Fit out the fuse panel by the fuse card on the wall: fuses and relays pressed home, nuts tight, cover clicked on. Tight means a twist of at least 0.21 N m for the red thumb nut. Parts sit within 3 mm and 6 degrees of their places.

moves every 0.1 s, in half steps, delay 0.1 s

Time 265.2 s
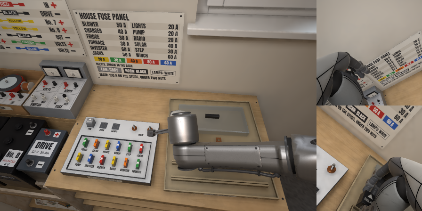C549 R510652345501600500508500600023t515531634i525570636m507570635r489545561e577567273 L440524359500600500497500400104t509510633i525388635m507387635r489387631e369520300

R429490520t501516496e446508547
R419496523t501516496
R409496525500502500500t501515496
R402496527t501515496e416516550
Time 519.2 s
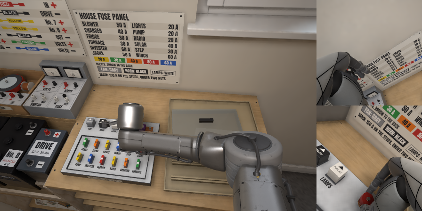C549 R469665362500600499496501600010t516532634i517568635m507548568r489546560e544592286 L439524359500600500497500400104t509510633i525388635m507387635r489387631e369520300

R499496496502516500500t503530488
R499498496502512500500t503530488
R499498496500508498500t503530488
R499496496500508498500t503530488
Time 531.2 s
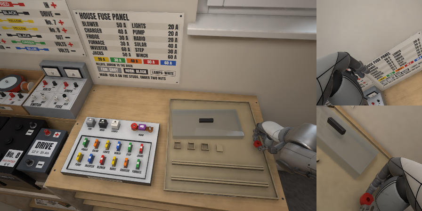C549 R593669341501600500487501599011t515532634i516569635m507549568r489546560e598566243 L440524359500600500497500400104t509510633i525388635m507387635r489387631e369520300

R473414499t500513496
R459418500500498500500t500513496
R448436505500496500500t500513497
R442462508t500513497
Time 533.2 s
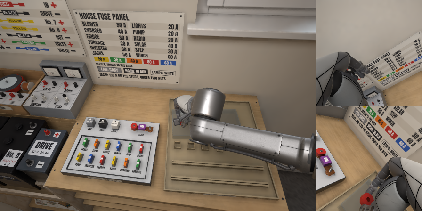C549 R514647354501600500467500594010t516532634i516569635m507549567r489546560e582570267 L439524359500600500497500400104t509510633i525388635m507387635r489387631e369520300

R424500511500494502500t499513496
R434500508t499513496
R444498508500496500500t499513496
R456500505t499513496e468504527
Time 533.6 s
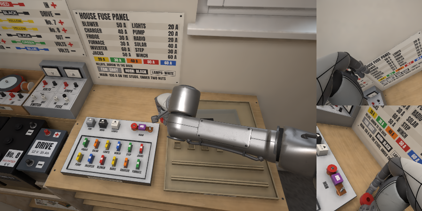C549 R498647357500600500463500593010t516532634i516569635m507549567r489546560e573574275 L439524359500600500497500400104t509510633i525388635m507387635r489387631e369520300

R464502503502498500500t499513496
R468508502502498500500t499513496
R470514503t499513497
R473522501t499513497
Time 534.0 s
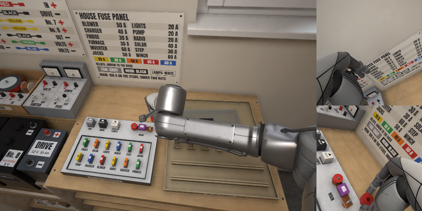C549 R490648358501600500461500592010t516532634i516569635m507549567r489546560e568576279 L439524359500600500497500400104t509510633i525388635m507387635r489387631e369520300

R479524499t499513497
R485524500t499513496
R493522498t499513496
R497520497t498513496
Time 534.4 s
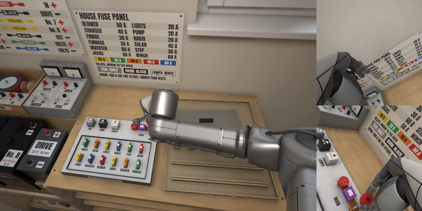C549 R486653359501600500461500592010t515532634i516569635m507549567r489546560e564580280 L439524359500600500497500400104t509510633i525388635m507387635r489387631e369520300

R500518498t498513496
R498512499t498513496
R498506499t498513496
Rt498513496
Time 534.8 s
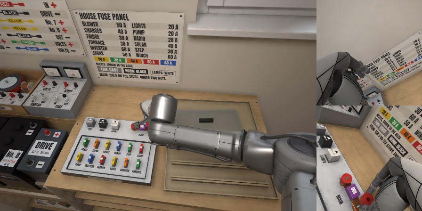C549 R486657359500600500461500592010t516532634i516569635m507549567r489546560e563583280 L439524359500600500497500400104t509510633i525388635m507387635r489387631e369520300

Rt498513496
Rt498513496
Rt498513497
Rt498513497
Rt498513497
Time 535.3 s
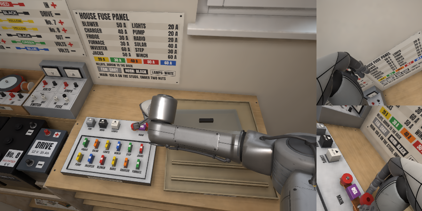C549 R485658359500600500461500592010t515532634i516569635m507549567r489546560e562584280 L439524359500600500497500400104t509510633i525388635m507387635r489387631e369520300

Rt498513496
Rt498513496
R501498498t498513496
Rt498513496
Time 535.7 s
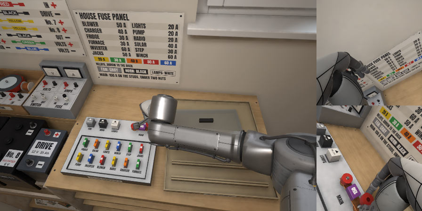C549 R485658359500600500461500592010t516532634i516569635m507549567r489546560e562584280 L439524359500600500497500400104t509510633i525388635m507387635r489387631e369520300

Rt498513496
R500498498t498513496
Rt498513496
Rt498513496
R499500496500498500500t497513496
R499502496498498500500t497513496i502487496
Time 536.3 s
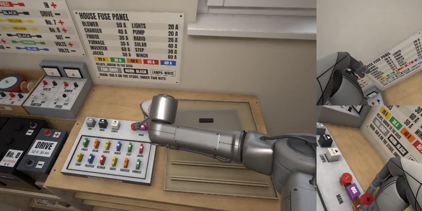C549 R486658359500600500461500592010t516532634i516569635m507549567r489546560e563584280 L439524359500600500497500400104t509510633i525388635m507387635r489387631e369520300

R499504496t497513497
R499504496t497513497
Rt497513497
R500500498t497513496
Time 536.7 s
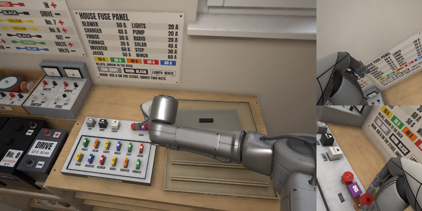C549 R486659359500600499460501592011t515532634i516568635m507549567r489546560e563584280 L439524359500600500497500400104t509510633i525388635m507387635r489387631e369520300

R500500498t497513496
R499502496t497513496
R499502496t497513496
R500502498t497513496
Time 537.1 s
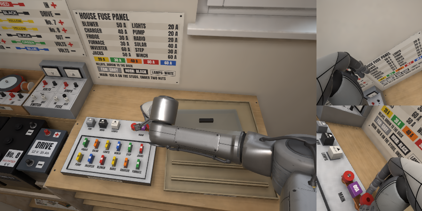C549 R486660359500600499460501592011t515532634i516568635m507549567r489546560e563584279 L439524359500600500497500400104t509510633i525388635m507387635r489387631e369520300

R500502498t497513496
R500502498t497513496
R500502498t497513496
R500504498t497513497
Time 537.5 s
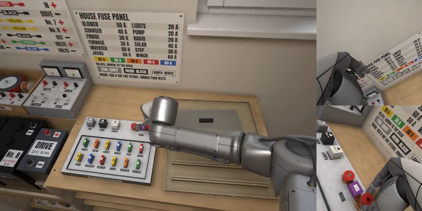C549 R486660359500600499460501592011t515532634i516568635m507549567r489546560e562585279 L439524359500600500497500400104t509510633i525388635m507387635r489387631e369520300

R499506496t497513497
R500496498t497513497
R500492498t497513496
Rt497513496
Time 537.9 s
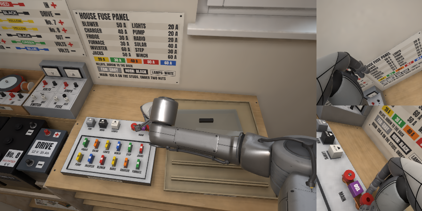C549 R486660359500600499460501592011t515532634i516569635m507549567r489546560e562585279 L439524359500600500497500400104t509510633i525388635m507387635r489387631e369520300

Rt497513496
Rt497513496
Rt497513496
R499498496t497513496
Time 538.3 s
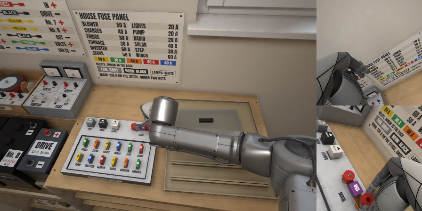C549 R486660359500600499460501592010t515532634i516569635m507549567r489546560e562585279 L439524359500600500497500400104t509510633i525388635m507387635r489387631e369520300

R499500496t496513496
R499502496t496513496
R500502498t496513496
R500502498t496513496
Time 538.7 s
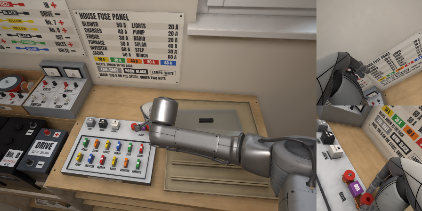C549 R486661359500600499460501592010t516532634i516569635m507549567r489546560e562585279 L439524359500600500497500400104t509510633i525388635m507387635r489387631e369520300

R499502496t496513496
R499502496t496513496
R499504496t496513496
R499504496t496513496
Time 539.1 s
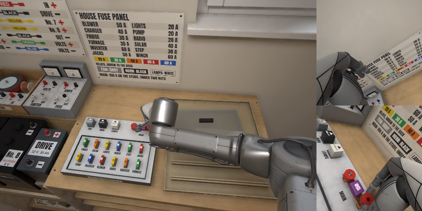C549 R486662359500600499460501592010t516532634i516569635m507549567r489546560e562586279 L439524359500600500497500400104t509510633i525388635m507387635r489387631e369520300

R499502496t496513496
Rt496512496
R500502498t496512497
Rt496512497
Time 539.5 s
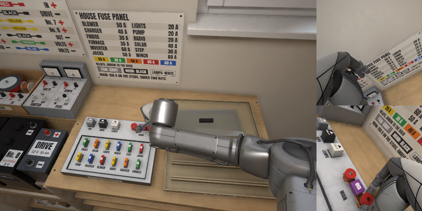C549 R486662359500600499460501592010t516532634i516569635m507549567r489546560e562586279 L439524359500600500497500400104t509510633i525388635m507387635r489387631e369520300

R500502498t496512497
Rt496513496
R499500496t496513496
R499500496t496512496
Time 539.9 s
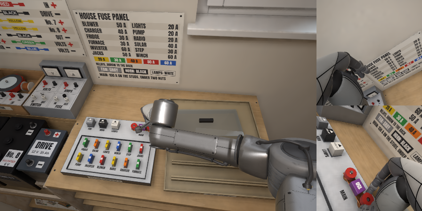C549 R486663359500600499460501592010t516532634i516569635m507549567r489546560e561587279 L439524359500600500497500400104t509510633i525388635m507387635r489387631e369520300

Rt496512496
Rt496512497i503486496
Rt495512497
Rt495512497
R500498498t496512496
R499498496t495512496
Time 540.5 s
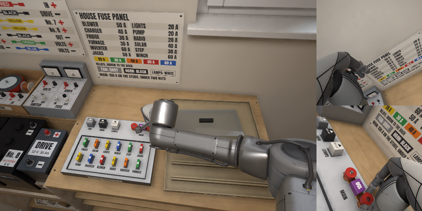C549 R486663359500600499460501592010t516532634i517569635m507549567r489546560e561587279 L439524359500600500497500400104t509510633i525388635m507387635r489387631e369520300

Rt495512496
Rt495512497
Rt495512497
Rt495512497
R497498497500506500500t495512496
R497500497498532499500t495512496
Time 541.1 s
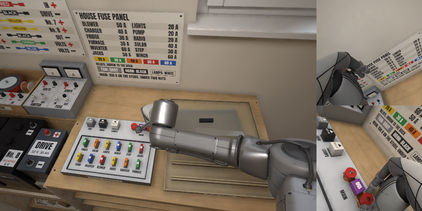C549 R486663359500600499461501592010t516532634i518569635m507549567r489546560e562587279 L439524359500600500497500400104t509510633i525388635m507387635r489387631e369520300

R498500499498560499500t495512496
R497500497500572500500t495512497
R497500497502576500500t496512497
R497500497501576498500t496512497
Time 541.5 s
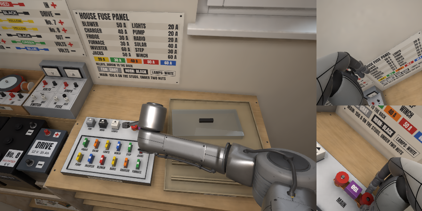C549 R486663359499600498502502600010t516532634i518569635m507549567r489546560e557594278 L439524359500600500497500400104t509510633i525388635m507387635r489387631e369520300

R497500497500576498500t496513496i501487496
R497502497500576498500t496513496
R497502497500568498500t496512496
R497500497500542498500t496512496
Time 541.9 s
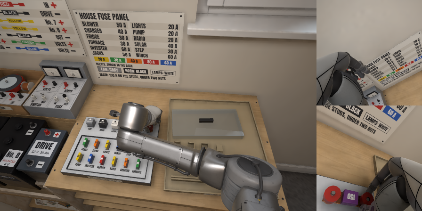C549 R486663360498600499554502584010t516532634i517569635m507549567r489546560e544603279 L439524359500600500497500400104t509510633i525388635m507387635r489387631e369520300

Rt496512497
Rt496512497
R499500496t496512497
R500498498500500500500t496512497
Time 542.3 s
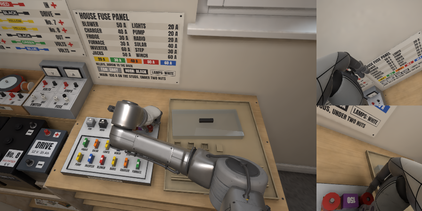C549 R486663360499600499563502577010t516532634i517569635m507549567r489546560e538606280 L439524359500600500497500400104t509510633i525388635m507387635r489387631e369520300

Rt496512496
Rt496512496
Rt496512496
R500498498t496512497
Rt496512497
Rt496512497
Rt496512497
Rt496511497i501488497
Rt498505499i500495499
Rt500500499i501500500
Rt500499500i501501500
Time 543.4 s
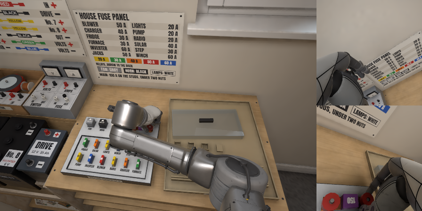C549 R486663360499600499563502577012t515531634i517570636m507549567r489546560e538606280 L439524359500600500497500400104t509510633i525388635m507387635r489387631e369520300

Ri500501500
Rt500499500
Rt500498500i500501500
Ri500502500
hold
Rt500499500i500502500m500499503r500499502
Rt500499500m500499506r500499506
R500498498500472500500t500498500m500499506r500498508
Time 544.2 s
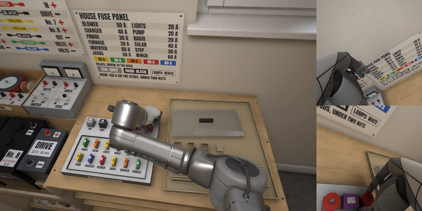C549 R486663360499600499563502577016t515528634i517573636m507548569r489546561e538606280 L439524359500600500497500400104t509510633i525388635m507387635r489387631e369520300

R499500496500430498500i499501500m500500507r500498507
R499500496502406500500m500500506r500499505e581462488
R501498496500398502500m500500506
R501496496500396502500m500500502r500500502
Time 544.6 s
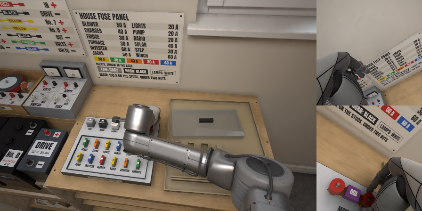C549 R485664359501600499518501598018t515527634i516575636m507547577r489544570e548602278 L439524359500600500497500400104t509510633i525388635m507387635r489387631e369520300

R501496496500398502500m500500502e557434504
R501496498501428504500
hold
R500496498499492502500
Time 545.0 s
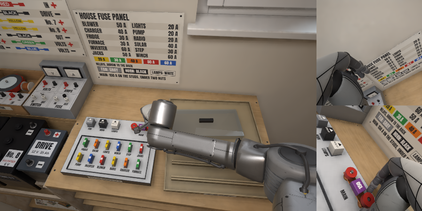C549 R486664359501600499460501591018t515527634i516575636m507547580r489544571e560590278 L439524359500600500497500400104t509510633i525388635m507387635r489387631e369520300

hold
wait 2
Ri500498500
Rt501503501i500494500
hold
